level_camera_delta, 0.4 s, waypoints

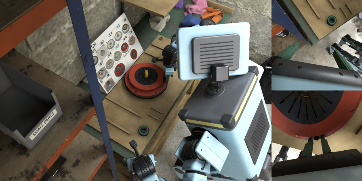R 185 1167 908, 0 100 0, -1 0 100, 25. L 11 1083 381, -9 88 47, 98 0 19, 110. Base. Camera 1237, 0 82 57, 100 0 0

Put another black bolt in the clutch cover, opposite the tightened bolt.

R506473506500500501500 L500500500 B500499500
